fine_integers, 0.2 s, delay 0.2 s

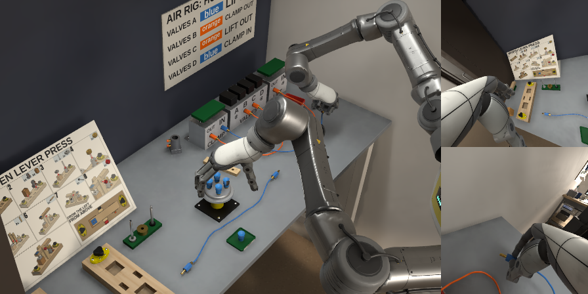R 285 -671 90, -6 -27 -96, -95 31 -3, 0, tips 18 40 123, 19 63 124, 7 48 70, -11 46 62. L 674 -31 355, 0 0 -100, -100 0 0, 104, tips 9 10 133, 25 -112 135, 6 -113 135, -11 -113 131. Base. Camera 775 931 1276, -6 -76 -64, -100 6 3
28524,-67076,8976,17141,-23600,2799,0,1790,4027,12289,1916,6263,12391,737,4756,6987,-1064,4565,6224,67414,-3074,35464,-22213,22206,45,10370,877,990,13309,2491,-11247,13484,649,-11255,13532,-1138,-11322,13129,0,0,0

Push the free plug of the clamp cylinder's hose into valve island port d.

34396,-70144,9046,22425,-19303,3700,49,1890,5027,11889,2016,5363,11991,738,4853,6790,-1062,4626,6098,67410,-3050,35461,-22215,22209,60,10370,877,990,13310,2491,-11247,13484,649,-11254,13532,-1138,-11322,13129,0,3,2
